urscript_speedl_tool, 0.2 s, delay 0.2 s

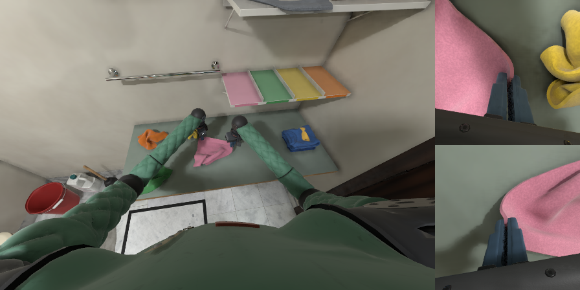R 96 784 551, -11 99 2, -95 -10 -30, 3. L -109 804 626, 1 100 -1, -35 1 94, 4. Base. Head -9 54. Camera 1602, 0 82 57, 100 0 0

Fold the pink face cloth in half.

speedl(in_tool([-0.041, 0.061, -0.062, 0.11, -0.14, -0.57]), a=5) # right
rq_move(252) # right
speedl(in_tool([0.082, 0.001, -0.093, -0.18, -0.02, 0.10]), a=5) # left
rq_move(247) # left
set_base([0.000, 0.000, 0.00])
set_head([0.00, 0.00])
